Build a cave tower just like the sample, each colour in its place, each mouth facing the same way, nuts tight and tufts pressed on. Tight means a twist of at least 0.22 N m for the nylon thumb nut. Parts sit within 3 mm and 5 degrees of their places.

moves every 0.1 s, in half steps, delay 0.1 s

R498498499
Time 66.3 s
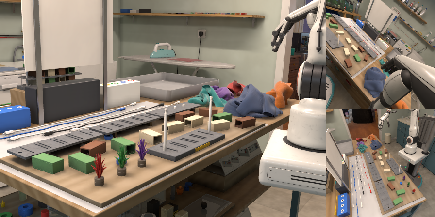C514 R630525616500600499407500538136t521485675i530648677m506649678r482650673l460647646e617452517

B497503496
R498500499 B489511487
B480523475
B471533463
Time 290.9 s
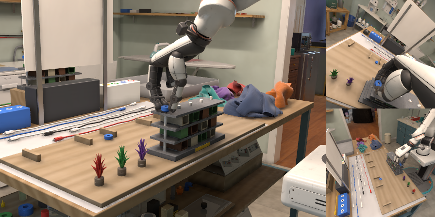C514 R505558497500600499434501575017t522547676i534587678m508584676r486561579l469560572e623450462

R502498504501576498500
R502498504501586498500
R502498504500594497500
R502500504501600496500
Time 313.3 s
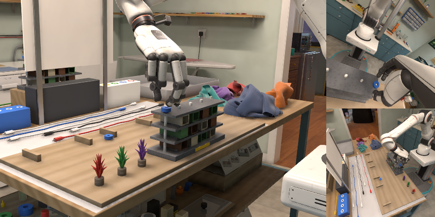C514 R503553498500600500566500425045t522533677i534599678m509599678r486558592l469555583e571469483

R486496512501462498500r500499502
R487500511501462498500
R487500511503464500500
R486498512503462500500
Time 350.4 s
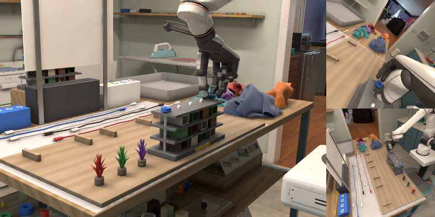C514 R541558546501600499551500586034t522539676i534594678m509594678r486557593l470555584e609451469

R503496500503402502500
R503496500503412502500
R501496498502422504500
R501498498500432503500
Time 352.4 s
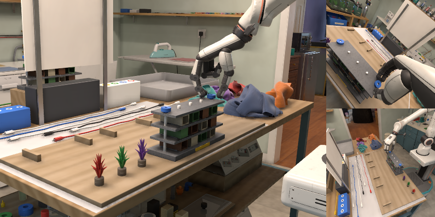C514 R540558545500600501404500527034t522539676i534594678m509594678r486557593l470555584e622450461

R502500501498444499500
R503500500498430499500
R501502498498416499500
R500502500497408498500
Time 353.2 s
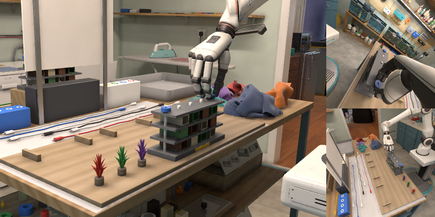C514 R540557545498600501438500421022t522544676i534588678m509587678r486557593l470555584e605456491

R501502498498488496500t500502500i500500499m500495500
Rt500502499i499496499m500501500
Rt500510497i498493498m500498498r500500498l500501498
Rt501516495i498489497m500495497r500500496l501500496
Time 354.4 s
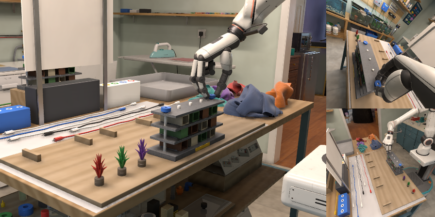C514 R540558545501600498400501499016t520546676i535585678m508582677r486558583l470558575e617451470

R500498500504560501500
R500498500504556501500t504519495r499502498l500501498
R500498500504548501500
R498498499503540500500
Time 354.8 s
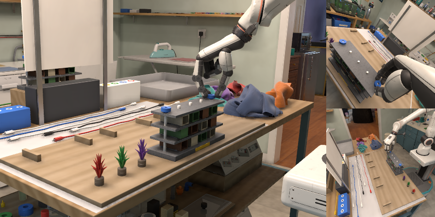C514 R541558545500600499409501541016t520546676i535585678m508581677r486560580l469559572e624450459

R498498499502534501500i497488496r500502499
R500498500502532501500
R500498500503532500500
R498498499503532500500
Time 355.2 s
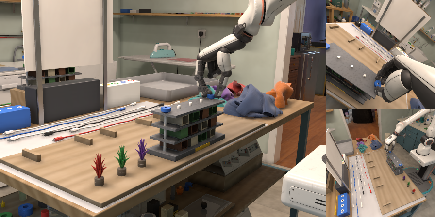C514 R541558545500600499422501563016t520546676i534585678m508581677r486561579l469559572e627451455

R498498499503532500500t505519494m500495498
R498498499500532500500
R497498500500532500500
R499498502501532498500
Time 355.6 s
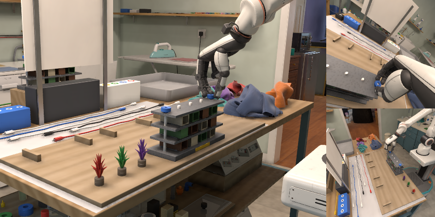C514 R541558545500600499440501580016t520546676i534585678m508582677r486561579l469559572e629451454

R497498500503532500500
R497498500503532500500
R497498500500532500500t507519494
R497498500500542500500
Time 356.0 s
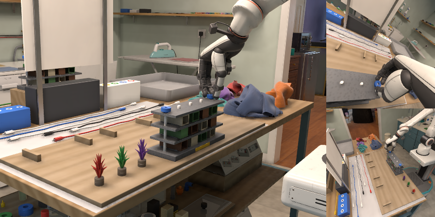C514 R541558545500600499461501592016t520546676i534585678m508582677r486561579l469559572e629451455

R497498500501554498500
R497498500501558498500
R497498500501564498500
R497500500500578500500
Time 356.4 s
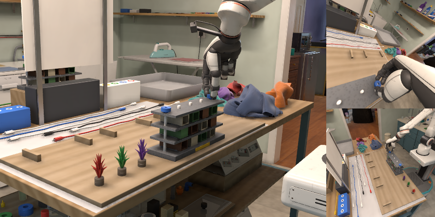C514 R541558545499600500505501600016t521546676i534585678m508581677r486561579l469559572e624450461

R497500500500592500500
R496500502500600497500
R496500502498602496500
R497500500498606499500
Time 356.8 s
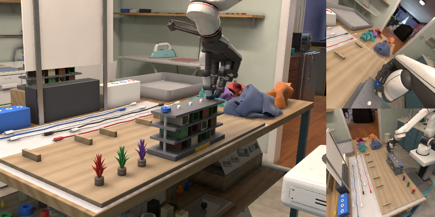C514 R541558545499600500571500571016t521546676i534585678m508581677r486561579l469559572e604452472

R499502502498606499500
R499502502498606499500
R499502502497606500500
R500502503497606500500
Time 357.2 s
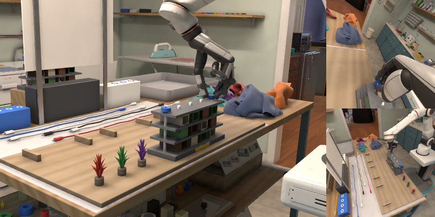C514 R541558545499600501600501497016t522546676i534586679m508581677r486561579l469559572e588460485

R500502503497606500500
R500502503497604500500
R503502502497604500500
R503502502499606502500
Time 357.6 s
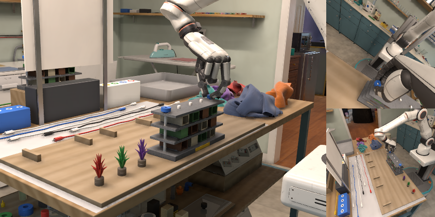C514 R540558545501600501567500426016t522546676i534586679m508581677r486561579l469559572e585466497

R503500502498600503500t503513497i498490497m500497499
R504500501498580503500t501504499i499497499m500499500
R504500501499558504500t500499500i500501500m500501500
R504500501500530503500t501499500i500502500m500501500
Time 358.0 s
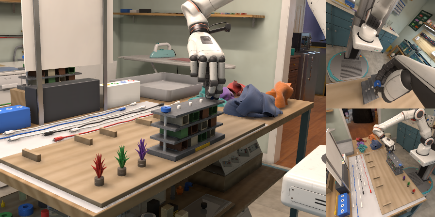C514 R540558545501600500511500401018t521545676i534587679m508582677r486561579l469559572e592464500

R504500501500510503500t501499500i500502500m500502500
R503500500t501498500i500502500m500502500
Rt501494500i500507500m500509500r500499502l500499502
Rt500493500m500511500r500496505l500498505
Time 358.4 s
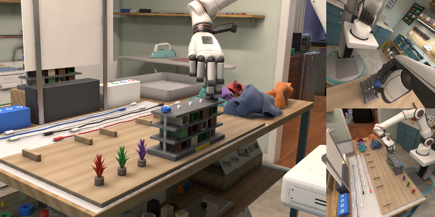C514 R540558545500600500507500400026t522542676i534591679m508587677r486561580l469559572e593464500

Rt500497500i500504499m501508501r500497509l501497508
Rr500500506l501499506
R501498498500490500500r500499504l501500503
R501500498500476500500r500500503l500500502
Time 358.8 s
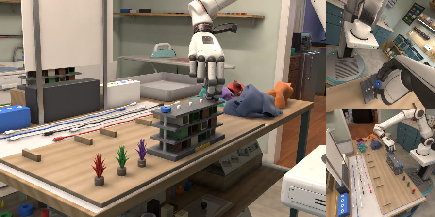C514 R540558545500600500510500400035t522538676i534595678m509595678r486558588l469557580e592464500

R502500497500448500500r500500503l500500502
R502500497501416498500r500500503l500500502
R501500498501400498500i500499500r500500503l501500502
R500500497501396498500r500499502
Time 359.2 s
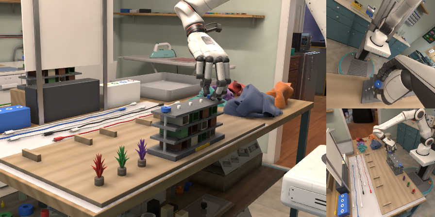C514 R540558545499600500562501421035t522539676i534594678m509595678r486558592l469556583e587465498

R502498497502394497500l501499502
R501498498502396497500
R501498498502394497500t499500500
R503496500502396497500
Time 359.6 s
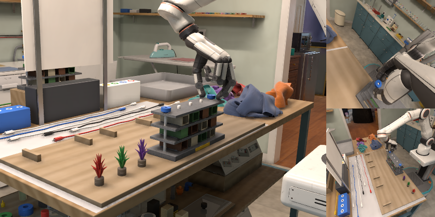C514 R541558545499600499600501490034t522539676i534594678m509595678r486557593l470555584e587461487

R503496500504394498500
R502496501504396498500
R500496500503394500500
R502496501502394501500
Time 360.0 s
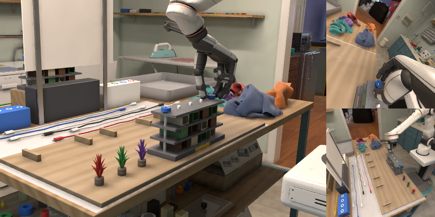C514 R541558545500600499576500566034t521539676i534594678m509595678r486557593l470555584e601453474

R503496500502396501500
R503494500503400502500
R503496500503406502500
R501496498503418502500
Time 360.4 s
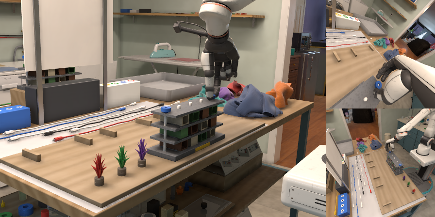C514 R541558546501600499509501600034t521539676i534594678m509595678r486557593l470555584e621450463

R501496498502426504500
R503496500500440503500
R503496500500456503500
R502496501502464504500
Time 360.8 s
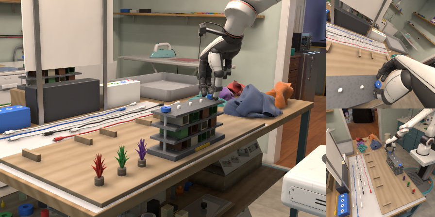C514 R541558545501600499463501593034t521539676i534594678m509595678r486557593l470555584e628451456

R502498501500468503500
R502498501500468503500
R502498501500468503500
R502498501500470503500
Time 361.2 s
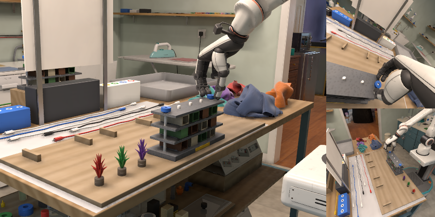C514 R541558545501600500440500580034t521539676i534594678m509595678r486557593l470555584e629451454

R502500501499470502500
R502500501499468502500
R500500500499468502500
R499498502499470502500
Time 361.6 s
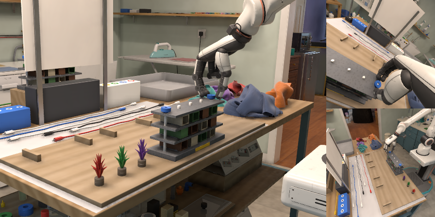C514 R541558545501600500423500563034t521539676i534594678m509595678r486557593l470555584e627451455

R500498500499470502500
R502500501499470502500
R500500500500462500500
R500498500500454500500
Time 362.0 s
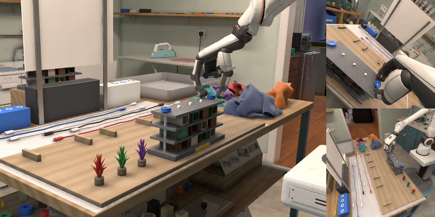C514 R540558545501600500409500541034t521539676i534594678m509595678r486557593l470555584e624450459

R502500501499450502500
R502500501499448502500
R500500500497438500500
R501502498498424499500
